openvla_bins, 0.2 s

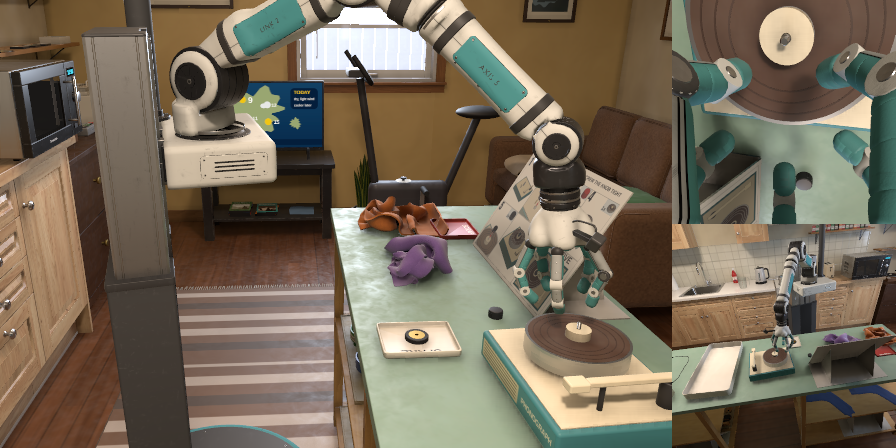R 372 114 982, 13 95 28, -71 -11 70, 76, tips 0 -46 147, 44 -15 147, 27 37 147, -27 37 147, -43 -14 147. Base. Camera 573, 1 -94 -33

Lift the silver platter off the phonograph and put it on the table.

134 132 106 135 128 147 122 128 128 128 128 128 128 128 128 128 128 128 128 128 128 128 128 128 128
